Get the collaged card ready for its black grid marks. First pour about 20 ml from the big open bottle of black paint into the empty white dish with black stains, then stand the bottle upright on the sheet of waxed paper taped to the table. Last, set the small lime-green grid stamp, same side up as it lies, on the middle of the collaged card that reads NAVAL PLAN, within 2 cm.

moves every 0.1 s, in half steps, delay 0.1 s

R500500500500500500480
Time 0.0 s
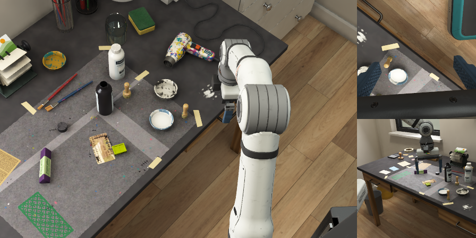C558 R556856487500600500508500400110e558744410

R491500501501498497500
R478502503502498496500
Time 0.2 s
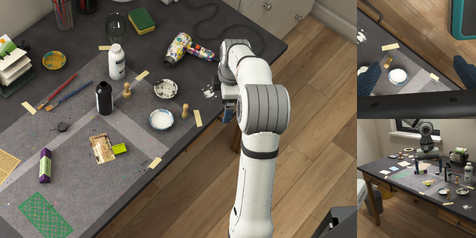C558 R556856487500600500508500400106e558744410

R454506507505494489500
R433510511508490483500
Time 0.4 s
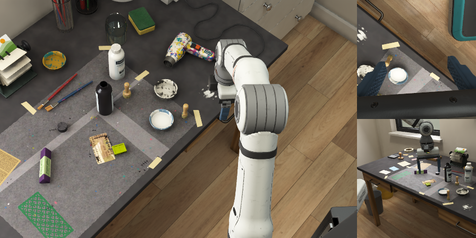C558 R553856487502600501509501400090e557744410

R409514515510486479500
R399514518510486476500
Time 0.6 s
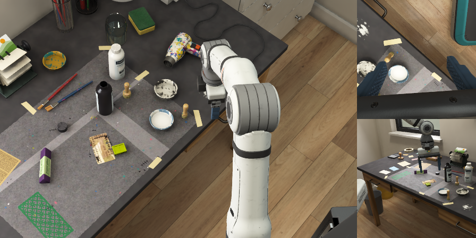C558 R545857488509599504514503401090e553745411

R392516519510486476500
R390514519512486475500
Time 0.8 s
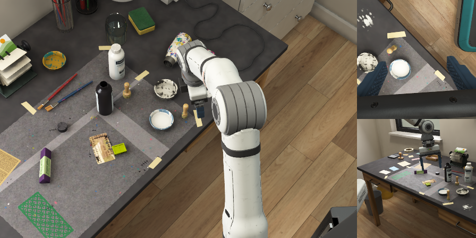C558 R535859490518598508519505402090e546746412

R391514518512484475500
R391514518512484475500
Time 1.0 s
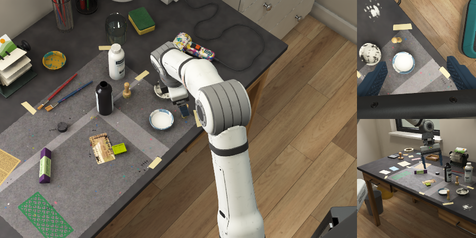C558 R523860492526596514525507403090e539749414

R392514519510484476500
R391514520512484475500
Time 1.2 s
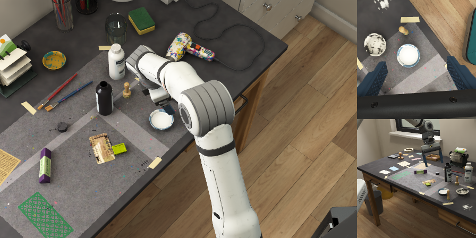C558 R512862494533592519531508405090e531753415

R390512519512484475500
R390512519512484475500
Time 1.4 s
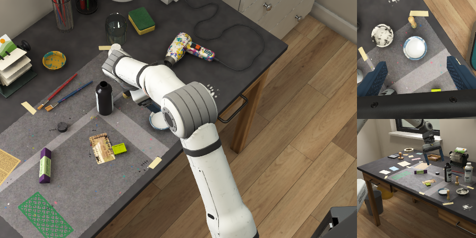C558 R501863496540588525537509407090e522758417

R391512520512484475500
R391514520512484475500
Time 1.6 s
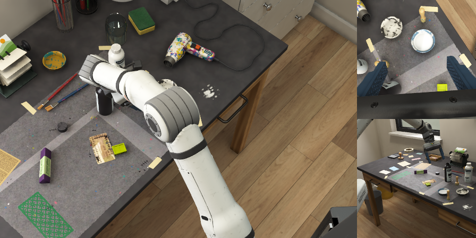C558 R490864498546583530543509410090e514764418

R390514519512484475500
R392516519512484475500
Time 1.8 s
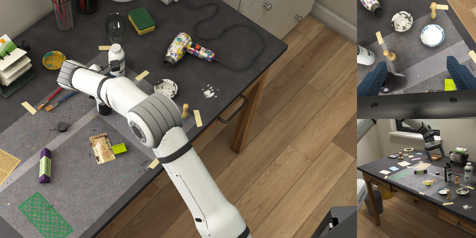C558 R479866500552578536548509413090e505772419

R405522523513482472500
R424530527516482470500
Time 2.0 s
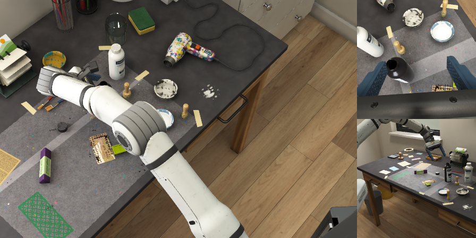C558 R468867502556571542554507416090e497782419

R451540531515480468500
R476546533515480468500
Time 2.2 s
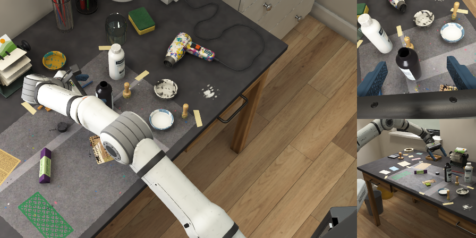C558 R460871505561562550560506420090e490793419

R496544529513482472500
R507536522511486481500
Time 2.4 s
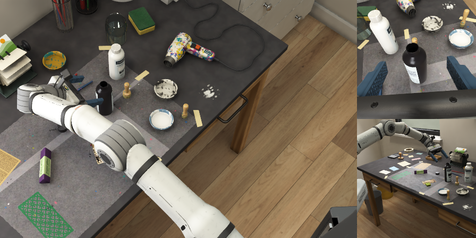C558 R458876508563553557566502425090e486803420

R509520513507492488500
R506508506504496495500
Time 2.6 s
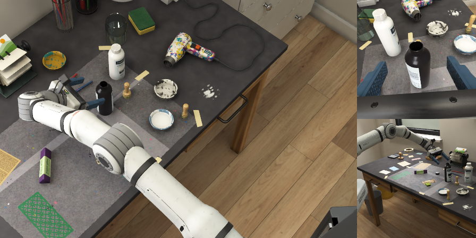C558 R459879510564547561569500428090e485808420

hold
hold
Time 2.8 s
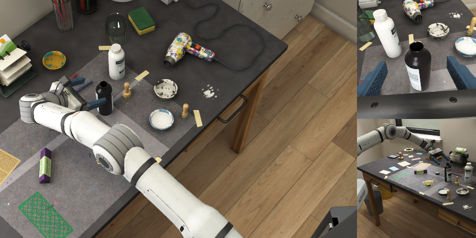C558 R460880511564545562570500428090e485810421

R501500502
R507510507
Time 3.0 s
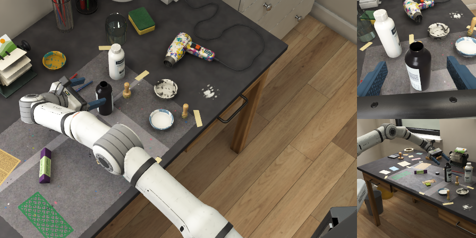C558 R460879510564545562570500428090e485809421

R516520513500500500494
R526538524
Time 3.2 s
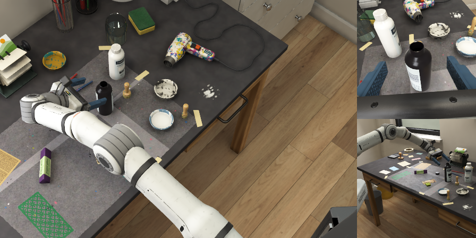C558 R460881511564545562570500428090e485810421

R534550533
R538554535500500500494
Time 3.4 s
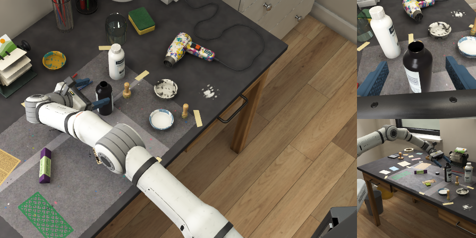C558 R463885514564545562570500428084e486812422

R535546534500500500494
R528532527500500500494
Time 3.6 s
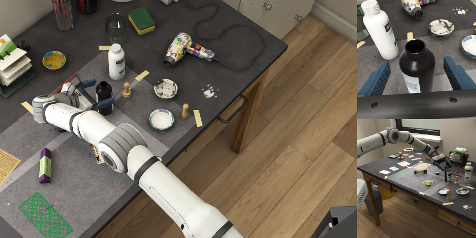C558 R467890518564545562570500428078e487816425

R521520520500500500494
R511510509500500500495
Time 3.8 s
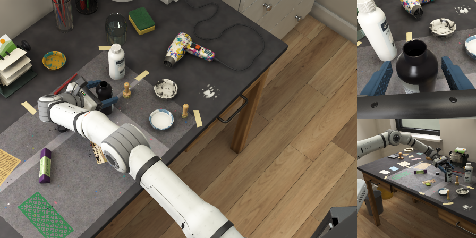C558 R470893520564545562569500428072e489819427

hold
hold
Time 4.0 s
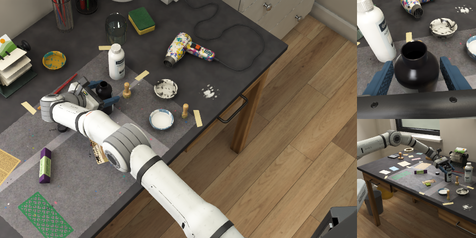C558 R471894521564545562569500428069e489820428

R500498500500500500494
hold
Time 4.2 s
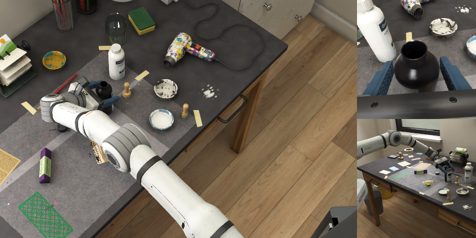C558 R471894521564545562569500428065e489820428

R500500500500500500494
hold
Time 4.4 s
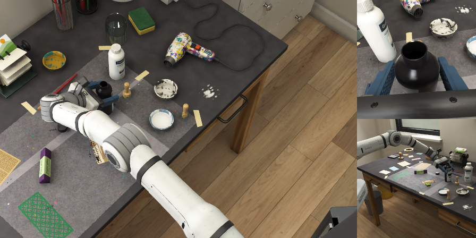C558 R471894521564545562569500428059e489820428

R500500500500500500494
hold
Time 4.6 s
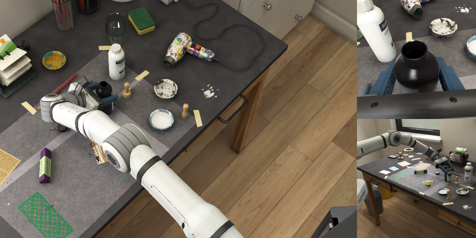C558 R471894521564545562569500428053e489820428

R500498500500500500494
hold
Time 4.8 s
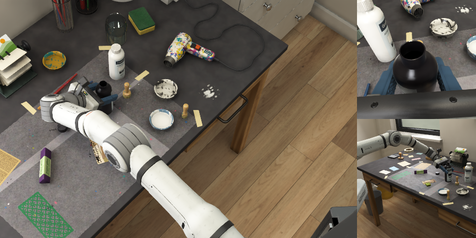C558 R471894521564545562569500428052e489820428

hold
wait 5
R502486499
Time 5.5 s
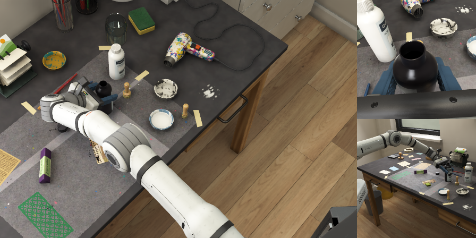C558 R471894521564545562569500428052e489820428

R502470499
R504444499499500503500
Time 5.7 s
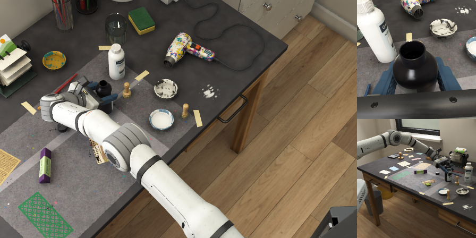C558 R471893521564545562570500428052e489819428

R510430501497500507500
R526428499491498516500
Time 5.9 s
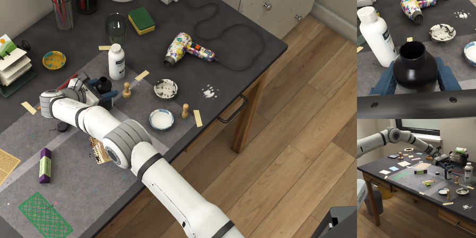C558 R471887521564546562570500428052e490815427

R541444496485498524500
R550466495481496529500
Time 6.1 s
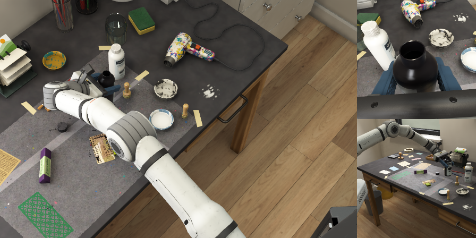C558 R474880521560552561570502429052e493805427

R552488494479496533500
R551504497479496533500
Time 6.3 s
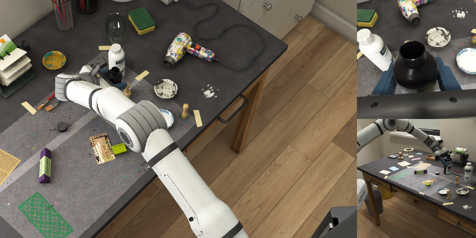C558 R479877520553562558571505430052e498793427

R552508501479498533500
R548512506479498533500
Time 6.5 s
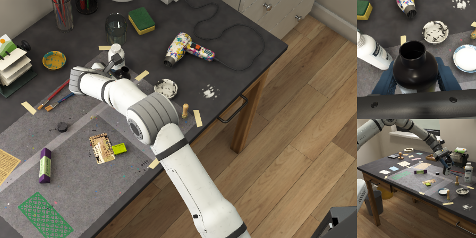C558 R485878520544572553571508430052e504785427

R543514510480498535500
R541520514479496533500
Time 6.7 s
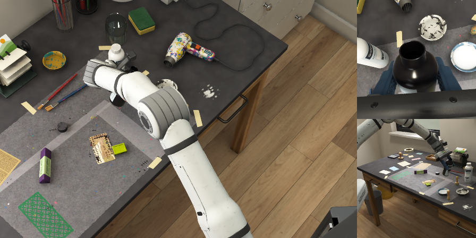C558 R489879521535581548570512430052e510780429

R538524518479496533500
R536526524479496533500
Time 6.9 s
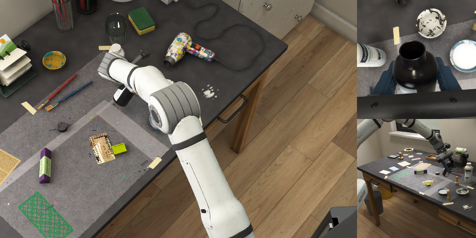C558 R493882522524587542570514430052e516777431

R532528526480496535500
R532530526480496535500
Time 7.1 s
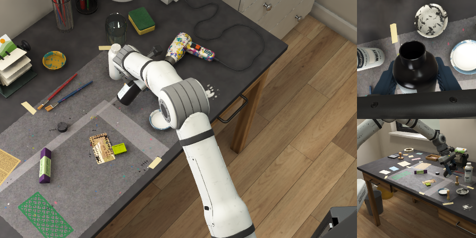C558 R497885525513592536568518429052e521777434

R530532526480496535500
R525534522480496535500
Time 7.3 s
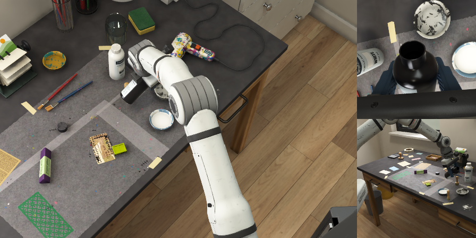C558 R500888528501596529567521429052e526779437

R518542517479498533500
R508552509479498533500
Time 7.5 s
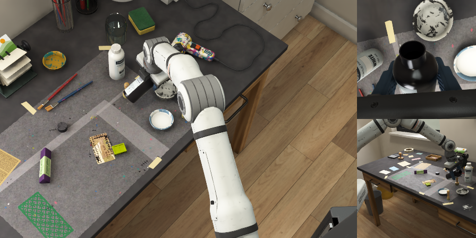C558 R503892530489597522565524428052e531783441

R498558501478498532500
R495554496480500531500
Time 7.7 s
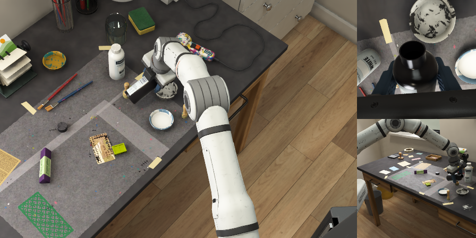C558 R503897531478597515563525426052e535788445

R494542494480500531500
R495526496483500526500
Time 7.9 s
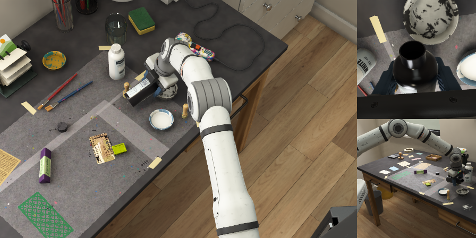C558 R503903530469595508560526424052e538795449

R495514496487500521500
hold
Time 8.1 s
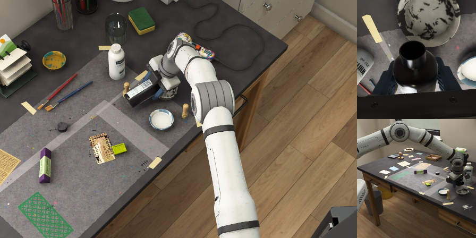C558 R502905530461592503558527423052e540800451

hold
R500498500
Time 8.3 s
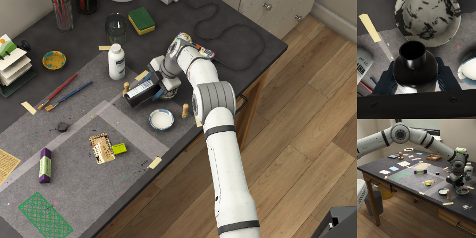C558 R502906530458591501557527422052e542802452

hold
R500500500
